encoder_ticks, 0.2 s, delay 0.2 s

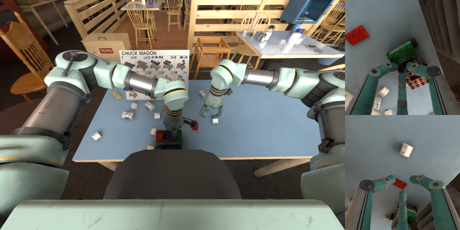R joints 90 40 -96 108 -123 102 39, 476 -187 814, 0 0 -100, -100 5 0, 37, tips 0 -27 147, 23 13 146, -23 14 146. L joints 94 12 -104 113 -118 91 -105, 384 -8 797, -1 0 -100, -100 -2 1, 21, tips 0 18 146, 14 -12 147, -16 -10 147. Torso joints 256. Base. Head 0 52. Camera 101 -1 1284, 62 0 -79, 0 -100 0
3075,2508,960,3274,645,3206,2487,37,0,-27,147,23,13,146,-23,14,146,3123,2183,866,3334,707,3086,853,21,0,18,146,14,-12,147,-16,-10,147,256,0,0,2048,2047,2635

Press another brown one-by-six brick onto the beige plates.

3075,2508,960,3274,645,3206,2487,37,0,-27,147,22,14,147,-23,14,146,3114,2146,866,3299,710,3085,857,29,0,18,146,21,-12,148,-21,-12,150,255,0,0,2048,2049,2635
